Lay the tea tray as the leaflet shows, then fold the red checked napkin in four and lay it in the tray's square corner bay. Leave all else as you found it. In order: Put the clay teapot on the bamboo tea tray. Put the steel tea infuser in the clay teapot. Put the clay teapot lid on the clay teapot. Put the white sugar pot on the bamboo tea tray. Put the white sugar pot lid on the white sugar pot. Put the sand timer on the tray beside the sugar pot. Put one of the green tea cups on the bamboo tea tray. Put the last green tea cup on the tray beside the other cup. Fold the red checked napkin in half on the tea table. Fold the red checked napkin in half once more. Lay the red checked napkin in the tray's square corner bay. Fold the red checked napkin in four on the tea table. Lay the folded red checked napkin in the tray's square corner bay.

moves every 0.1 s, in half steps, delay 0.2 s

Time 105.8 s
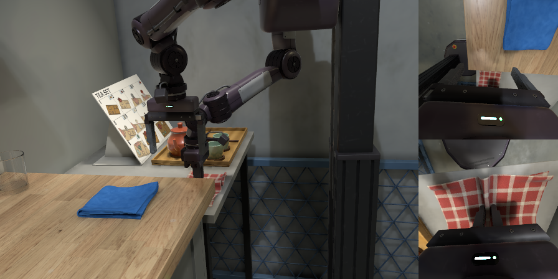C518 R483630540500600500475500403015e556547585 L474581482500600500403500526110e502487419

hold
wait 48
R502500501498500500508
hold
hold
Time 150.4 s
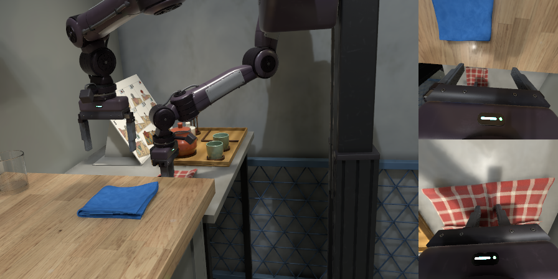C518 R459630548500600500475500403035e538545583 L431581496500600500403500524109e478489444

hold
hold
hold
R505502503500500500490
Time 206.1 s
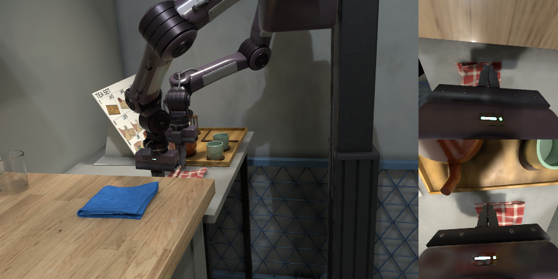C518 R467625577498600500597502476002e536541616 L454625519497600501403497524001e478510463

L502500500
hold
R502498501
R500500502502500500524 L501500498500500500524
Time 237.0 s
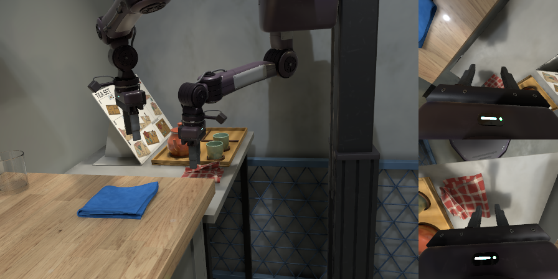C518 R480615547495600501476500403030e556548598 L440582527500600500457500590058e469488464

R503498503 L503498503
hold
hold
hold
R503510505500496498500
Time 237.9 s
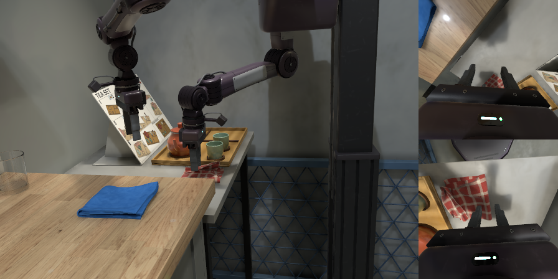C518 R481618549498600501480500402030e557548598 L440582527500600500457500590058e469488464

R503528505
R500526502
R500526502
R502522501
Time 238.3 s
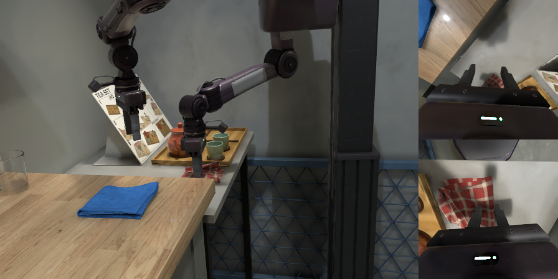C518 R482625551500600499485499401030e557548598 L440582527500600500457500590058e469488464

R502516501500500500491
R503508503
R504504509500500500490
R503504514
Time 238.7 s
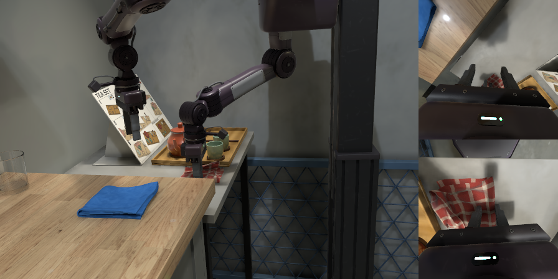C518 R482629551500600500485500401030e555548598 L440582527500600500457500590058e469488464

R505504513500500500490
R505504513500500500490
R505504513500500500495
R507504511502500500495
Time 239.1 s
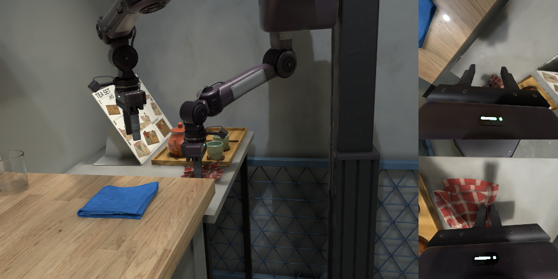C518 R482629553500600499485499401010e556548599 L440582527500600500457500590058e469488464

hold
hold
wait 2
R505492505
R505476505
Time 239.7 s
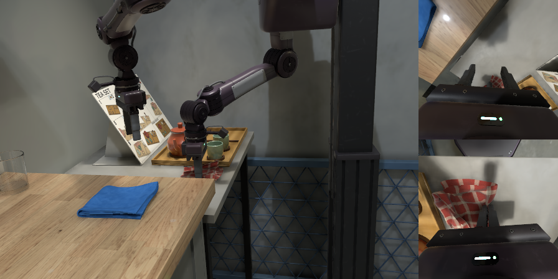C518 R482629554499600500485500401003e556548599 L440582527500600500457500590058e469488464

R501460504
R501450506500502500500
R502446510
R503442512500502500500
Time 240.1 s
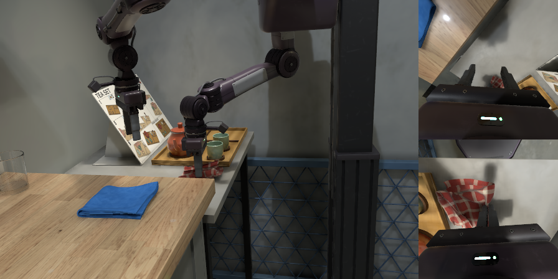C518 R482625555500600500485500401003e558548599 L440582527500600500457500590058e469488464

R502440516
R500440518500502500500
R497442515
R495442514500502502500
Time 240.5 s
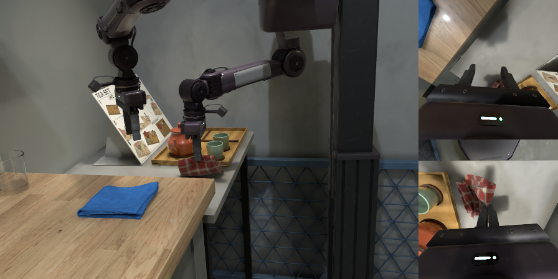C518 R482612558500600500484500401003e563547597 L440582527500600500457500590058e469488464

R495442512501502504500
R494446510501500504500
R495458505503500503500e494500483
R497474505e493500487
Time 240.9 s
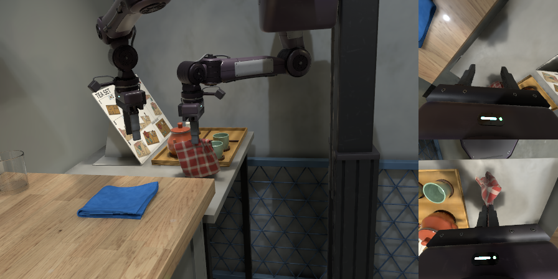C518 R481599561498600500482499402003e566547594 L440582527500600500457500590058e469488464

R499486502
hold
hold
hold
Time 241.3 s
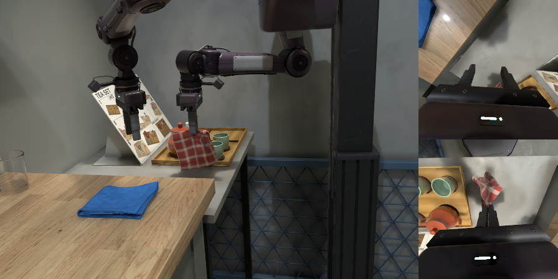C518 R480593562496600501482500402003e566547592 L440582527500600500457500590058e469488464

hold
hold
hold
hold
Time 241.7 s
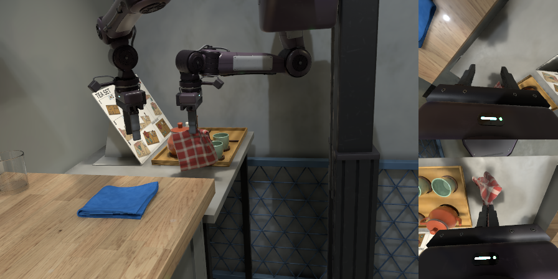C518 R480592562497600501482500402003e566547592 L440582527500600500457500590058e469488464

hold
hold
hold
hold
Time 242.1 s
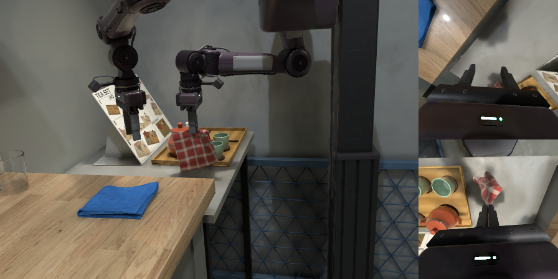C518 R480593562497600501482500402003e566547592 L440582527500600500457500590058e469488464

hold
hold
hold
hold
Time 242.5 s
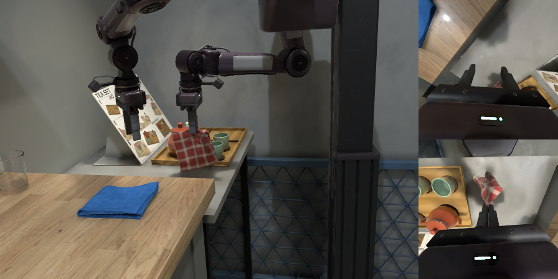C518 R480593562497600501482500402003e566547592 L440582527500600500457500590058e469488464

hold
hold
hold
hold
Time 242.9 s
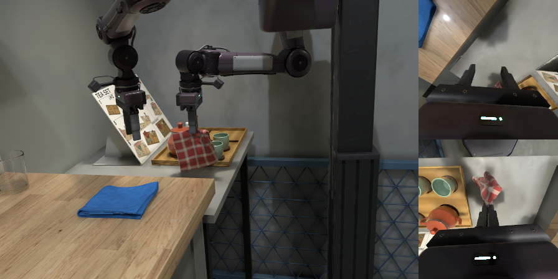C518 R480593562497600501482500402003e566547592 L440582527500600500457500590058e469488464

hold
hold
hold
hold
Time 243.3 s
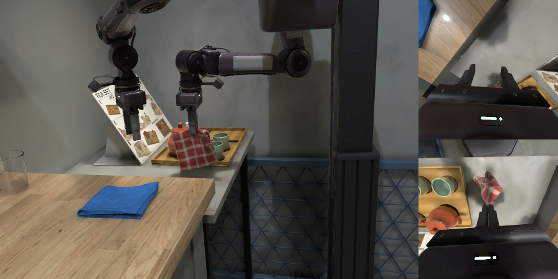C518 R480593562497600501482500402003e566547592 L440582527500600500457500590058e469488464

hold
hold
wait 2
Re498500507
Re498500517
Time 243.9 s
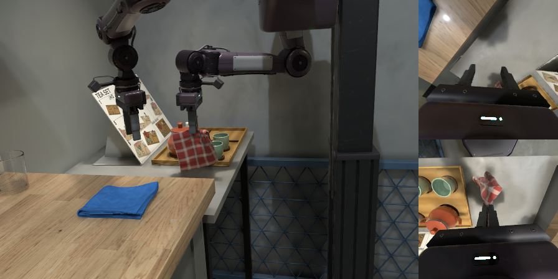C518 R480593562497600501482500402003e566547592 L440582527500600500457500590058e469488464

Re495500522
Re493502522
Re491502521
Re488500519
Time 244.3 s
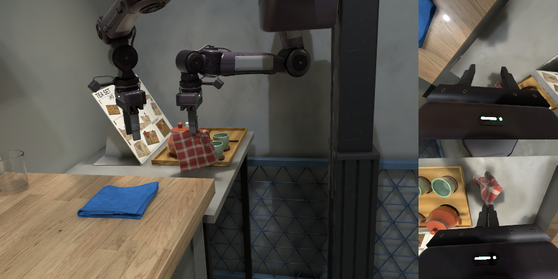C518 R480593562497600501482500402003e566547595 L440582527500600500457500590058e469488464

Re488498517
Re485500516
Re481500517
Re479500515
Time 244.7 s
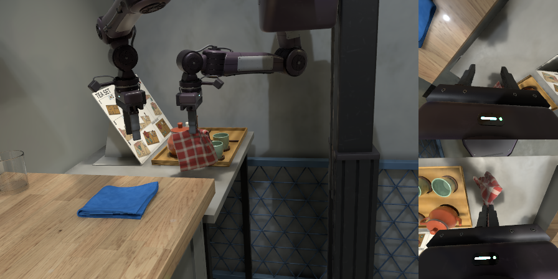C518 R480593562497600501482500402003e564547600 L440582527500600500457500590058e469488464

Re479500513
R509490510501500504500
R514476523502502508500
R525458543504504516500e523484560
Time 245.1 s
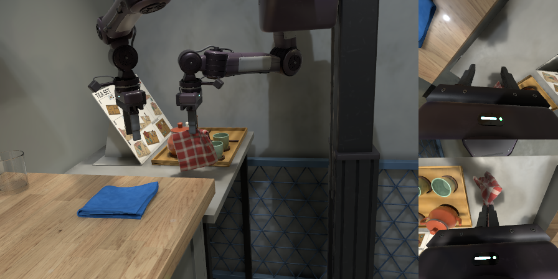C518 R480593562497600501482500402003e560547604 L440582527500600500457500590058e469488464

R536442563505506521500e537472586
R539448583503506520500e557468573
R537464594501506512500e574470535
R532480597501504506500e587480487
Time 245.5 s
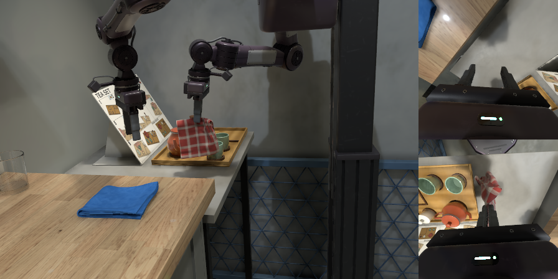C518 R485584571485599504480501402003e566543617 L440582527500600500457500590058e469488464

R528492600e589492441
R527500604502502500500e576500407
R528502608e550504385
R527502611502502500500e515508377
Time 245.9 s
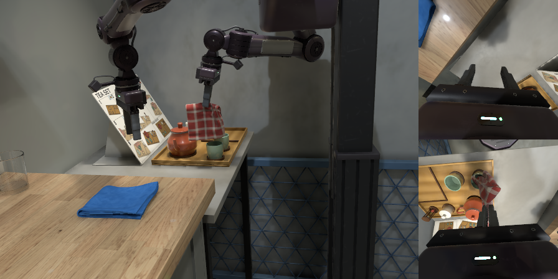C518 R492578593479598504477499403003e586538616 L441582527500600500457500590058e469488464

R527504611e480514385
R524506609e452518413
R524506607e435522446
R519522586501502496500
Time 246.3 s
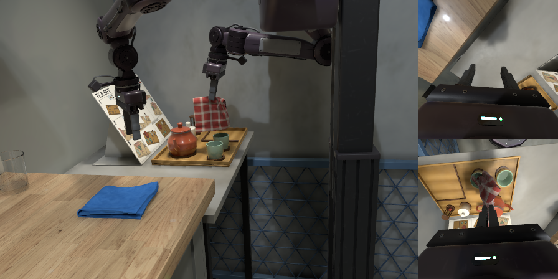C518 R497578617479598504477499403003e590540589 L440582527500600500457500590058e469488464

R514546558498502492500
R510564535498500490500
R506572515497500488500e468508504
R506570515500502490500e466510512
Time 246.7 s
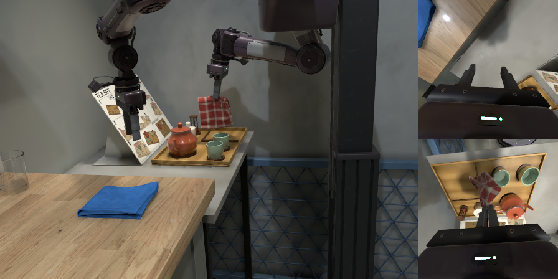C518 R500583636482598504476499403003e577544579 L440582527500600500457500590058e469488464

R509562527500502492500e455510511
R511550538499504494500e447510509
R514538550499506496500e443508512
R515534554499506496500
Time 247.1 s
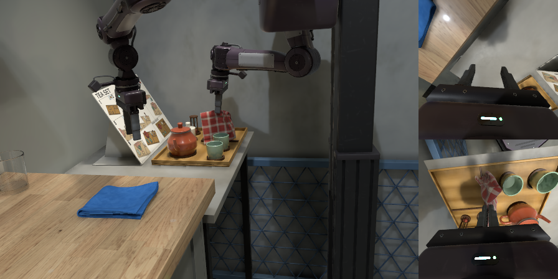C518 R501599641489599503475500403003e569546579 L440582527500600500457500590058e469488464

R515534554499504496500
R515534552500504498500
R514532550500504498500
R513532546498502499500
